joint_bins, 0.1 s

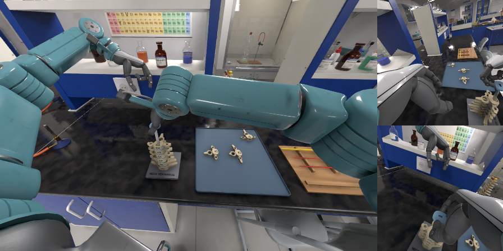R joints 105 -14 -86 84 66 -66 96, 377 266 254, -17 39 -90, 94 33 -3, 14, tips 18 26 106, 17 66 108, 6 44 66. L joints 111 61 -89 55 130 -91 -24, 503 398 326, -27 -38 -88, -82 58 1, 29, tips 16 -16 125, 16 -77 126, 6 -44 74. Torso joints 361. Base. Head 23 40. Camera 129 34 527, 71 30 -64, 40 -92 0

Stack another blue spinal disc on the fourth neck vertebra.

127 128 127 128 127 129 129 28 128 128 128 128 128 128 128 128 128 128 128 128 128 128 128 128 77 128 128 128 128 128 128 128 128 128 128 128 128 128 128 128
